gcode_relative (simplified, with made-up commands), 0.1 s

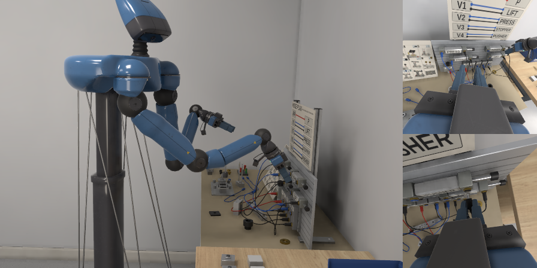R 681 129 291, 53 12 -84, 21 -98 0, 14. L 377 468 447, 92 -13 -37, -14 -99 0, 24. Base. Camera 651 -1666 785, -20 97 -17, 98 21 3

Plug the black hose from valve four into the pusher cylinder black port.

T1 G91 G1 X3.9 Y1.0 Z-1.0 A0.0 B0.0 C0.0 S0.0
